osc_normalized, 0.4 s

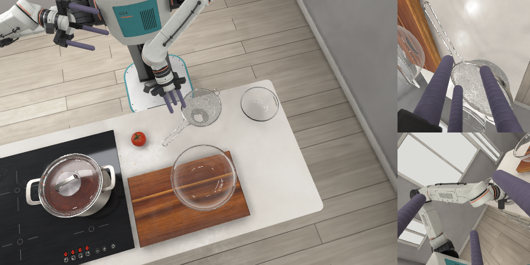R 378 -141 1316, 47 88 -7, 87 -48 -9, 116. L 583 61 1024, 57 15 -81, -81 -7 -58, 50. Camera 1069 21 2042, -32 9 -94, 27 96 0

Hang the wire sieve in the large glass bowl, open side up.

[0.001, 0.002, 0.000, 0.000, 0.000, 0.000, -1.00, -0.010, 0.000, -0.025, 0.013, 0.002, -0.005, 0.14]
